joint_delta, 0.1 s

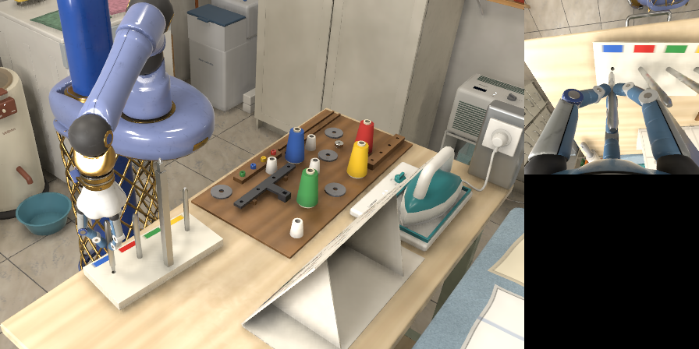R joints 31 47 -34 77 27 64 -120, 409 -432 119, 0 0 -100, 61 79 0, 6, tips 0 -10 146, 10 6 146, -10 6 146. Torso joints 594. Base. Camera 1142 -930 916, -47 65 -59, 79 61 4

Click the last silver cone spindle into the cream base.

R499497500507500495498494t500510495i483493490m517493490 B500500500
